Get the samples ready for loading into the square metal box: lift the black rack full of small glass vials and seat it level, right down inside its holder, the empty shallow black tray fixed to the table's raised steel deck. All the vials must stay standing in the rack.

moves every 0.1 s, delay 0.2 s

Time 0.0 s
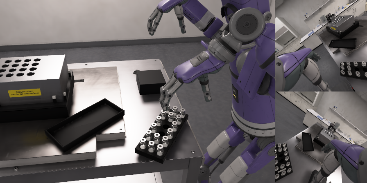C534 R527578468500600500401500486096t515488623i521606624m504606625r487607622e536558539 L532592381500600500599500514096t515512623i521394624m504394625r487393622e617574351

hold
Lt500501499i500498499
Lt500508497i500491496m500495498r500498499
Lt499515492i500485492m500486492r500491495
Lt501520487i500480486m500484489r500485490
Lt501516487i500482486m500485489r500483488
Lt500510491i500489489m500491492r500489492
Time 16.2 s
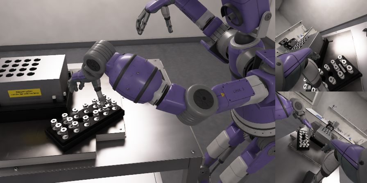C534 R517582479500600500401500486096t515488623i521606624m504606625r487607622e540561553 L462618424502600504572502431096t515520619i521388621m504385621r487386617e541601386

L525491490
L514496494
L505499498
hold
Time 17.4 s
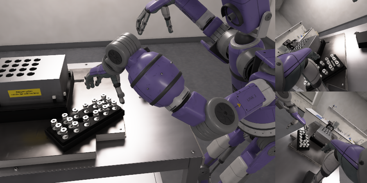C534 R517582479500600500401500486096t515488623i521606624m504606625r487607622e540561553 L476612418502600505572502430096t515520619i521388621m504385621r487386617e549602374

hold
hold
hold
hold
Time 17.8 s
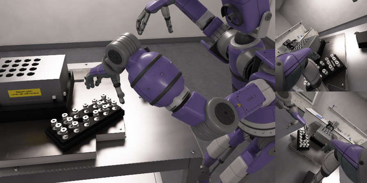C534 R517582479500600500401500486096t515488623i521606624m504606625r487607622e540561553 L476612418502600505572502430096t515520619i521388621m504385621r487386617e549602374

done
